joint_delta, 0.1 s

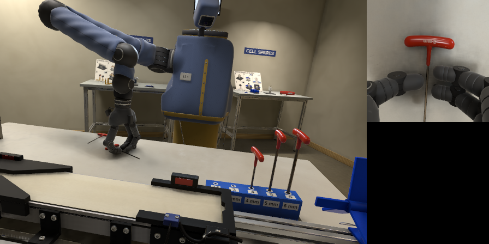R joints 111 39 -118 121 -70 6 11, 645 -187 742, 0 0 -100, -93 38 0, 11, tips 0 -17 159, 15 16 160, -15 16 160. Torso joints 499. Base. Camera 1396 182 1087, -95 -17 -25, -20 98 8

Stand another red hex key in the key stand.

R499500500501500498500493t500504500i500495500m500495500 B500500500
